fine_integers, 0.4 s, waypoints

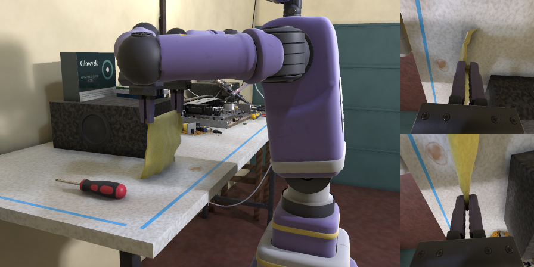R 361 -33 153, 0 0 -100, 100 0 0, 5. L 360 124 154, 0 0 -100, 100 -1 0, 5. Camera -61 814 298, 38 -90 -22, -92 -39 0
36125,-3273,15283,-22184,-22198,-32,471,36023,12409,15404,-22268,-22145,11,516

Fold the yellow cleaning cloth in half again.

33777,-3271,13987,-22301,-22112,8,444,33780,12407,14030,-22220,-22292,20,443
